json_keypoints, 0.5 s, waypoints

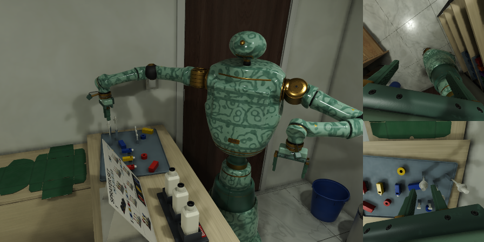R 257 -721 1044, 0 0 -100, -55 -84 0, 34. L 269 282 991, 0 0 -100, 0 -100 0, 110. Base. Camera 1371 265 1694, -82 -38 -42, -42 91 1
{"right": {"points": [256.5, -721.4, 1163.8, 271.5, -698.9, 1043.8, 241.9, -744.1, 1043.8]}, "left": {"points": [269.5, 282.0, 1111.4, 269.5, 217.0, 991.4, 269.5, 347.0, 991.4]}, "base": [0.0, 0.0, 0.000]}

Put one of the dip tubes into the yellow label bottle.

{"right": {"points": [254.3, -717.5, 1134.1, 269.3, -694.9, 1014.1, 239.7, -740.2, 1014.1]}, "left": {"points": [269.5, 282.0, 1111.4, 269.4, 217.0, 991.4, 269.4, 347.0, 991.4]}, "base": [0.0, -0.2, 0.000]}
